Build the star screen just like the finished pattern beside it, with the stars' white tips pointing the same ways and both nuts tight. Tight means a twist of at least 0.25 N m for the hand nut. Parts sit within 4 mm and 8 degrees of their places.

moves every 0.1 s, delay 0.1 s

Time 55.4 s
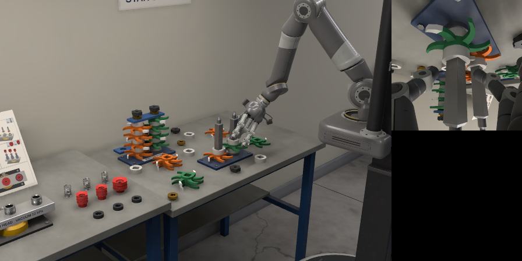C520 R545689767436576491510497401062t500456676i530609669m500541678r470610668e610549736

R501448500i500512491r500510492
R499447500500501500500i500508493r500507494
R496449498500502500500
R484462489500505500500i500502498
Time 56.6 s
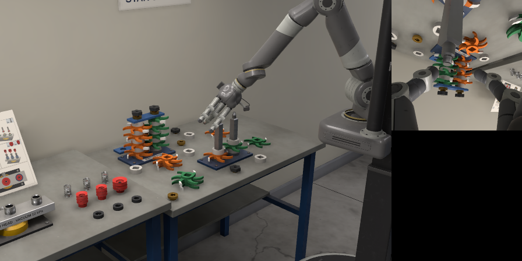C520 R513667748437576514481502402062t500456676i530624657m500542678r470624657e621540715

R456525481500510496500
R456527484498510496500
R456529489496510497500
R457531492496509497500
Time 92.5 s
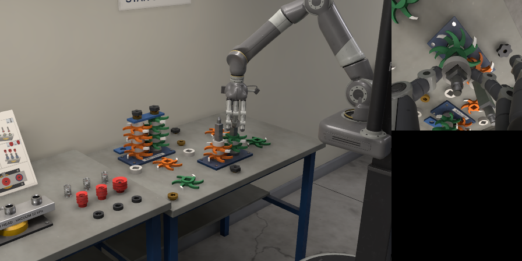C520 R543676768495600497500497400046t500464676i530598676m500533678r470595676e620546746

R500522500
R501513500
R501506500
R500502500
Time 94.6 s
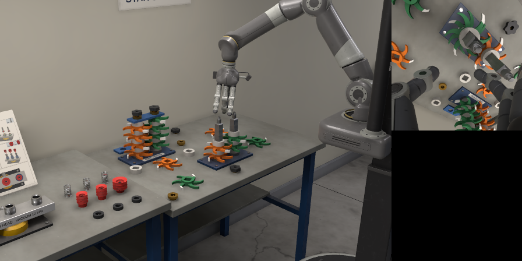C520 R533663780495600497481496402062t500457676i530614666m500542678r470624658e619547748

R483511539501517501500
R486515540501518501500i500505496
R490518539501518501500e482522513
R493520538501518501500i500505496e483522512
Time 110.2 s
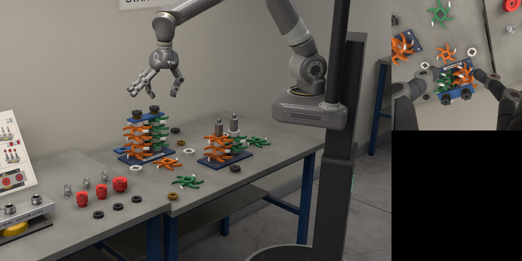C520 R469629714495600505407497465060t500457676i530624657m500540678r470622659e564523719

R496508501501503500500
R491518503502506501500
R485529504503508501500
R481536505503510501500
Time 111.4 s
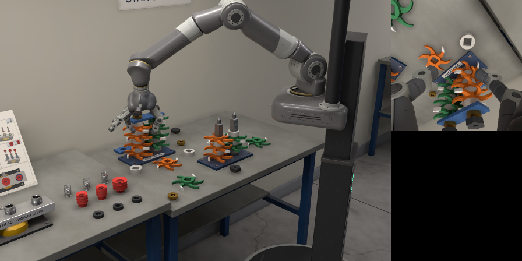C520 R448672720500598521401498510065t500455676i530624657m500543678r470622659e535552708

R481545505505514501500
R483546505504513500500
R487542504504512500500
R491535503503510500500
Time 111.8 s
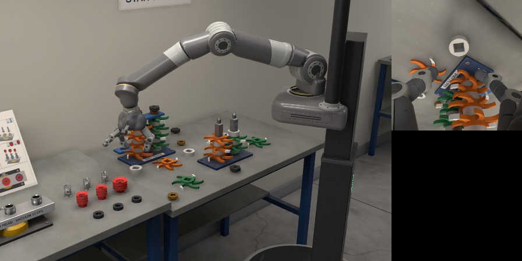C520 R441689722505596527404497528065t500455676i530624657m500543678r470622659e524575704

R495525501502507500500
R498516501501504501500
R500508500500502501500
hold
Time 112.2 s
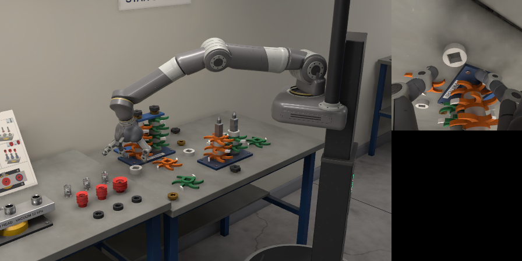C520 R438702723509595530408497540065t500455676i530624657m500543678r470622659e519590705

R500500500500500500500
hold
hold
R501509500
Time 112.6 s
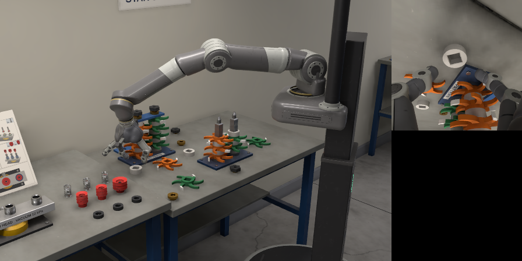C520 R438702723509595530408497540065t500455676i530624657m500543678r470622659e519591705

R501517500
R500522500
R499521500t500504500m500496500r500502498
R500516500t500505500m500495500
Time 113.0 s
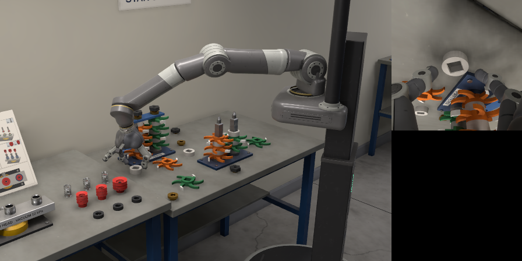C520 R438709723510595530408497540065t500455676i530624657m500543678r470622659e519595705

R500509500t500505500m500495500
R500504500t500505500m500495500
Rt500505500m500495500
R500501501t500505500m500495500
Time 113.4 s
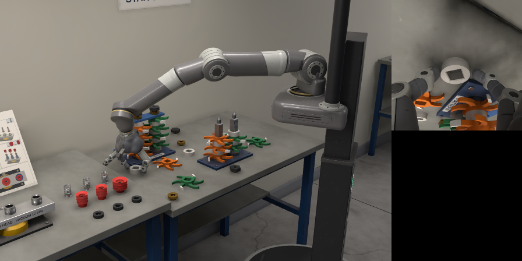C520 R438713723510595530408497540055t500460676i530624657m500538678r470621660e518600706

Rt500505500m500495500
Rt500505500m500495500
Rt500503499m500495499
Rt500507498i500495505m500489497r500499500
Rt500512497i500493506m500482495r500496503
R500501500i500493506r500493506
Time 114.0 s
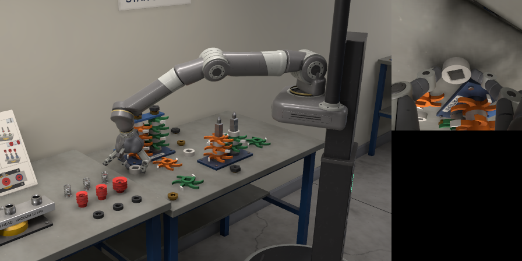C520 R438713723510595529408497540049t500462676i530624657m500534678r470621660e518600706

Rt500513497i500492506m500482495r500494504
Ri500492506r500496503
Ri500492506r500496502
R500499500i500492505r500494504
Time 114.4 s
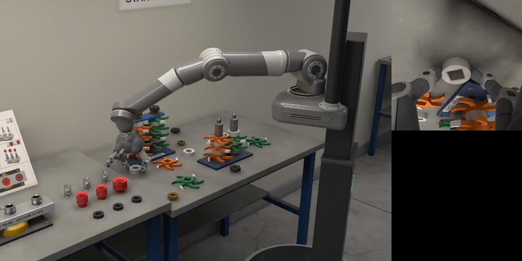C520 R438713723510595529408497540046t500463676i530614666m500533678r470611668e518600706

R500495500i500492505r500496503
R500488500r500494504
R501475498i500494504r500497502
R502464497i500495503r500501500
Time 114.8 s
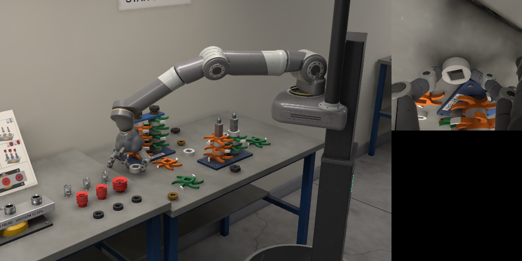C520 R438712723510595530408497540046t500463676i530606671m500533678r470607671e518597705

R504456495r500501499
R506452494i500499500r500502499
R509451493
R513452494i500499500r500504497
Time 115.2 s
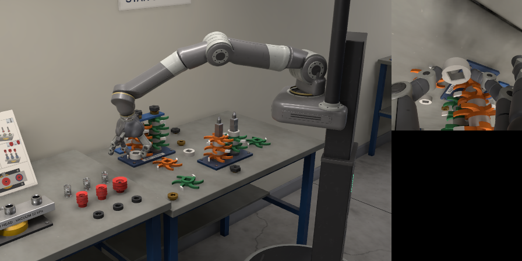C520 R439696721509595529408496540046t500463676i530600674m500533678r470605672e522582703

R518454494i500497501
R524457495e523459490
R533463497500502499500i500496501
R540470499500504499500
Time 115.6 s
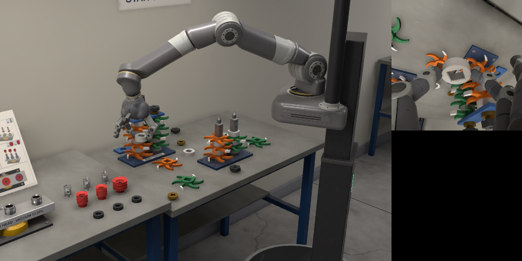C520 R447673719508595529408496540046t500463676i530598675m500533678r470602674e530563700

R545478504501505499500
R547484507501507499500
R548489510500509499500
R548492513500510498500
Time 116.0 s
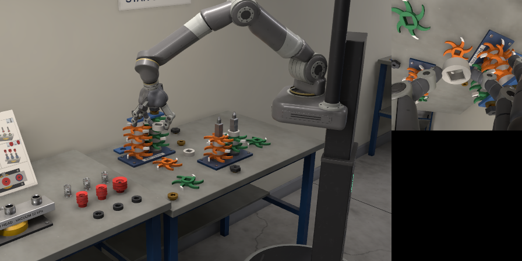C520 R464663719510595529411495545046t500463676i530595676m500533678r470602674e544545698

R548494515500512498500
R547494517500513499500
R547495519500514499500
R547496521500514499500
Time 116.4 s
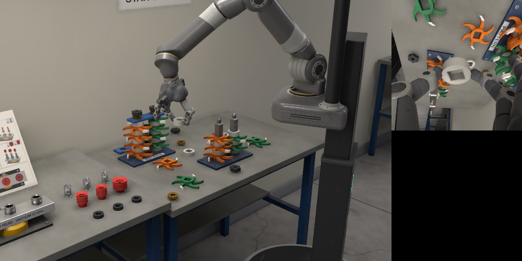C520 R485660725515595526419496559046t500463676i530595676m500533678r470602674e555534701

R545497522500515499500
R544497523500515499500
R544498525500515499500
R542499526500515499500
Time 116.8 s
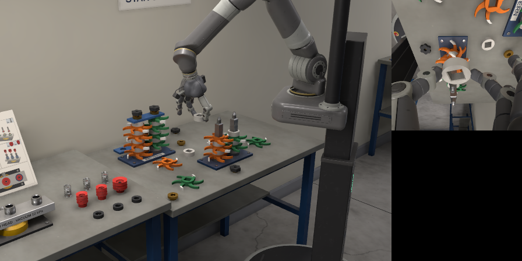C520 R507658735521595522436497577046t500463676i530595676m500533678r470602674e565525706

R535499526500514499500
R527499524500511499500
R516499520501507499500e503498504
R507499515501504499500
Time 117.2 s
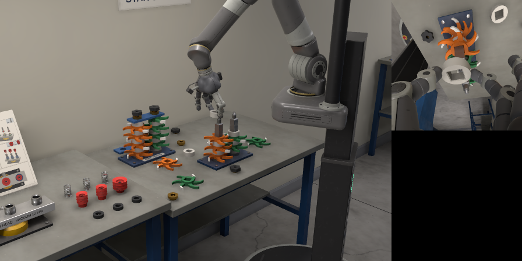C520 R523658746525595516453497588046t500463676i530595676m500533678r470602674e571520713

R502500508
hold
hold
hold
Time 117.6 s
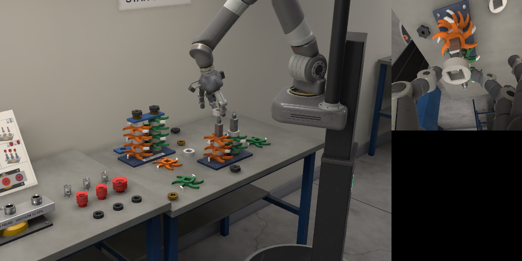C520 R525658751526595516456497590046t500463676i530595676m500533678r470602674e570521713

R501506500
R501513500
R500516500
R500517500
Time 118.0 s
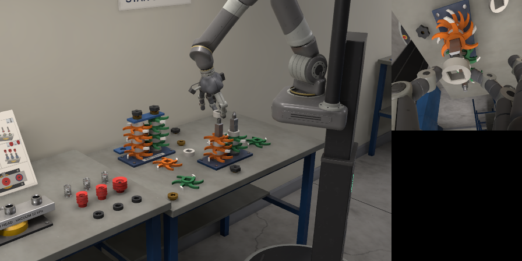C520 R525659751526595516456497590046t500463676i530595676m500533678r470602674e568522712

R501516501
R501514501
R500514500
R500517500
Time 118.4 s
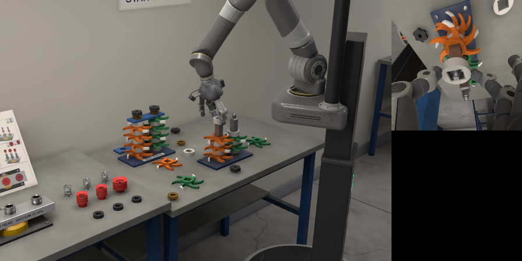C520 R525667751527595516456497590046t500463676i530595676m500533678r470602674e563525711

R500522500
R500525500
R500521500
R500515500
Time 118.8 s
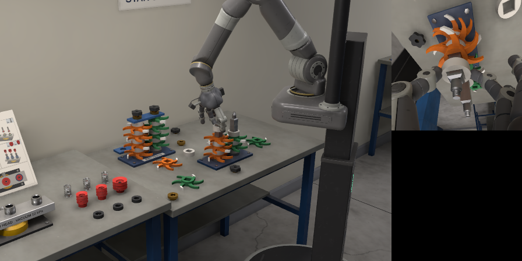C520 R525677751527595516456497590046t500463676i530595676m500533678r470602674e555530710

R500510500
R500506500
hold
hold
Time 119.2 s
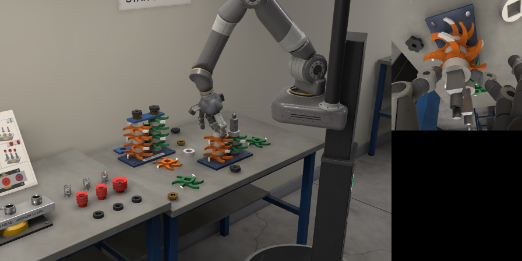C520 R525682751527595516456497590046t500463676i530595676m500533678r470602674e552533709

hold
R500501500t500506499m500491498r500503498
Rt500501500m500499500r500501500
R500499500t500498500m500501500
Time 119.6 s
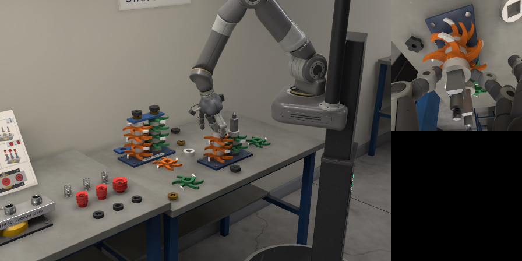C520 R525682751526595516456497590047t500463676i530595676m500533678r470601674e551533710

R500497500t500497500m500502500
R500494500t500496500m500503500
R500489499t500494500i500508496m500507500r500507496
R496480493500499500500t500496500i500516492m500506500r500513491
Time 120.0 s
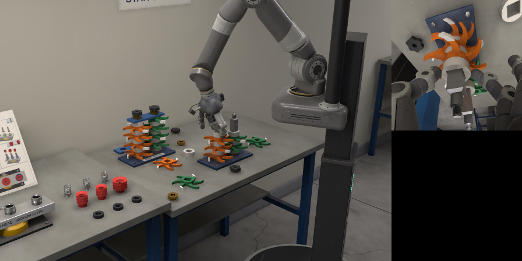C520 R525681751526595516456497590052t500461676i530595676m500536678r470602674e553533710

R491475485500497500500i500522487r500511492
R483482471500494500500i500519488r500510493
R476494460500492500500i500514490r500512491
R472505455500491499500i500508493r500510492
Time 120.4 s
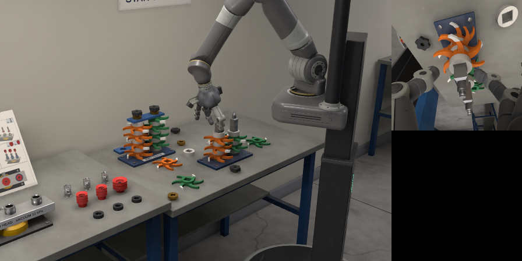C520 R523673746525595517453497588061t500457676i530613666m500541678r470612667e559528707

R473512455500491499500i500504496r500507494
R474515457500491500500i500502498
R475518458500490500500i500505496
R475521459500490501500i500505496e487523475
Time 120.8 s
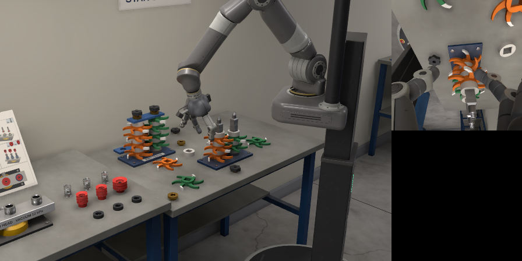C520 R509676724523595521440497580061t500457676i530620661m500541678r470623658e555535698

R476524460499490501500e487525476
R478528462499490500500
R480531466499490501500
R483532473500491501500
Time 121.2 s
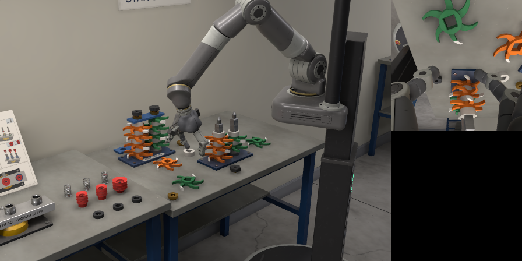C520 R499687707520595525429497570061t500457676i530624658m500541678r470624657e549546687

R488530480500492501500
R493524489499494501500
R497516496499497501500
R499508500499499501500
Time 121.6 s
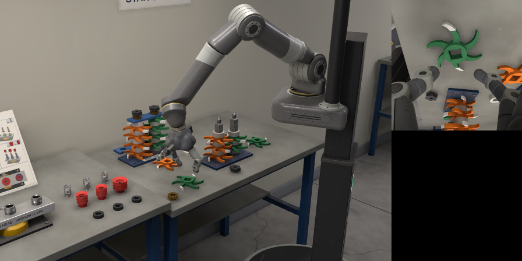C520 R493699698517595527421497561061t500457676i530623658m500541678r470624657e544558681

hold
hold
hold
hold
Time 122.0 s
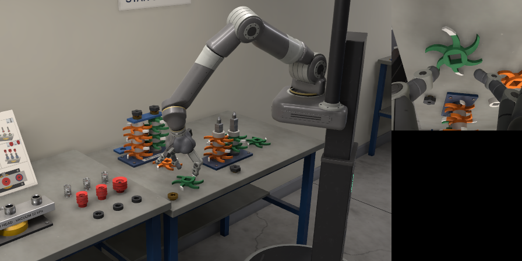C520 R493702697516595527420497560061t500457676i530623658m500541678r470624657e543559681

R501508500
R501517500
R500522500
R500521500t500504500m500496500
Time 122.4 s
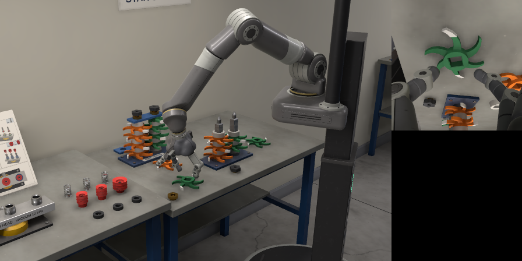C520 R493706697516595527420497560061t500457676i530623658m500541678r470624657e542561680

R501515500t500505500m500495500
R500509500m500495500
R499505500t500505500m500495500
Rt500505500m500495500
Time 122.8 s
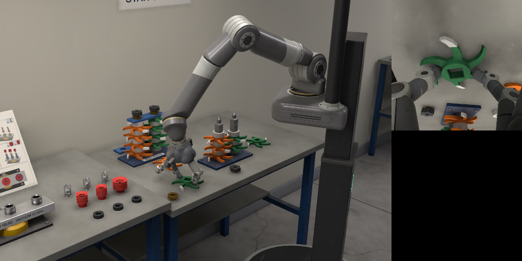C520 R493713697516595527420497560054t500460676i530623658m500538678r470624657e539566680

R500501501t500499500m500495500
Rt500501500m500499500
Rt500504499i500500499m500494498r500499501
Rt500508498i500497503m500490497r500495504
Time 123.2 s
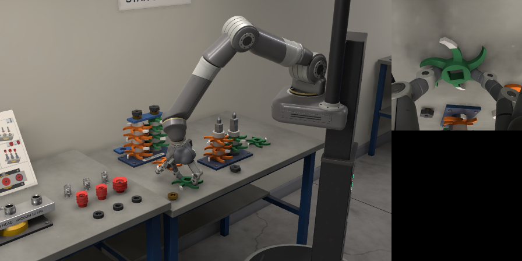C520 R493713697516595526420497560050t500461676i530623658m500534678r470624657e539567680

Rt500510498i500493506m500487497r500491507
Ri500492506r500492507
Rt500509498i500491507r500492506
Rt500509498i500493505m500489497r500492506
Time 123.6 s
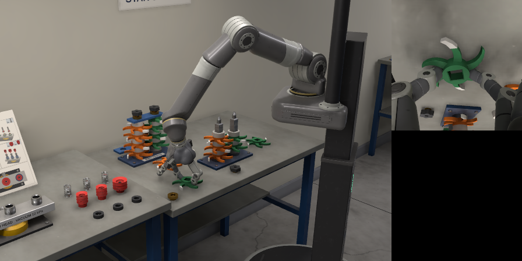C520 R493713697516595526420497560043t500464675i530615665m500531677r470617664e539567680

R500499501t500509498i500493505m500489497r500492505
R500494500i500496503r500492505
R501487500t500508499i500496502m500489498r500492505
R501474500i500499500r500492505
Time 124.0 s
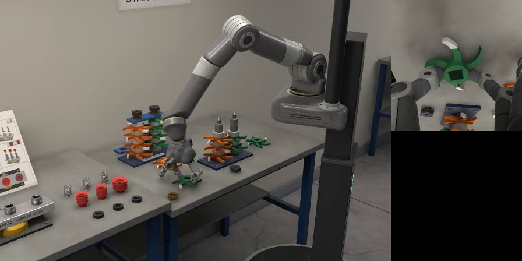C520 R493712697516595526420497560040t500466675i530608670m500530677r470607670e539566680

R500462501
R501454502500501500500
R502450503t500508498m500488497
R504449505501503499500
